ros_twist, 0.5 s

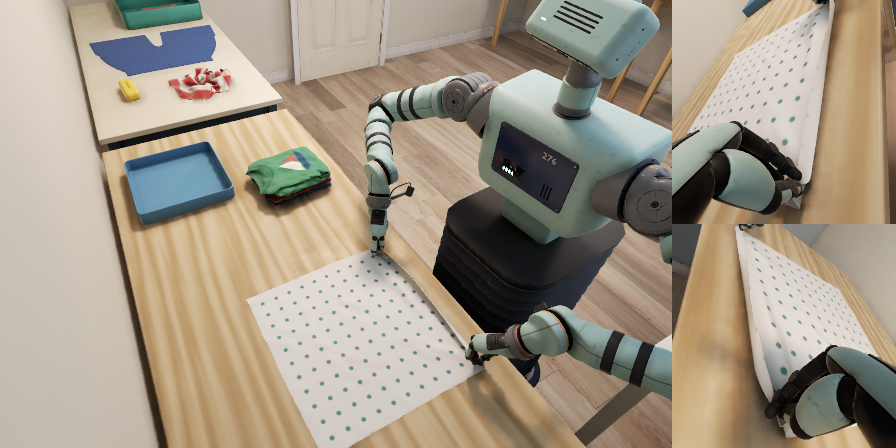R 312 -196 24, -10 0 -99, 71 71 -7, 0, tips 8 46 98, 17 34 100, 3 54 108. L 318 179 22, -10 0 -99, -70 71 8, 0, tips 14 -37 103, 19 -48 106, 4 -40 102. Base. Camera 826 392 851, -39 -61 -69, -85 53 1

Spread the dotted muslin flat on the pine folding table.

right_twist: {linear: {x: -0.002, y: -0.005, z: 0.007}, angular: {x: 0.00, y: 0.00, z: 0.00}}
right_gripper: {position: 0.034}
right_thumb: {thumb_x: 0.006, thumb_y: -0.024, thumb_z: 0.004}
right_index: {index_x: -0.002, index_y: 0.018, index_z: 0.001}
right_middle: {middle_x: 0.000, middle_y: 0.014, middle_z: -0.001}
left_twist: {linear: {x: -0.004, y: 0.005, z: 0.006}, angular: {x: 0.00, y: 0.00, z: 0.00}}
left_gripper: {position: 0.034}
left_thumb: {thumb_x: -0.001, thumb_y: 0.025, thumb_z: 0.003}
left_index: {index_x: -0.001, index_y: -0.021, index_z: 0.001}
left_middle: {middle_x: -0.001, middle_y: -0.018, middle_z: 0.001}
cmd_vel: {linear: {x: 0.000, y: 0.000}, angular: {z: 0.000}}
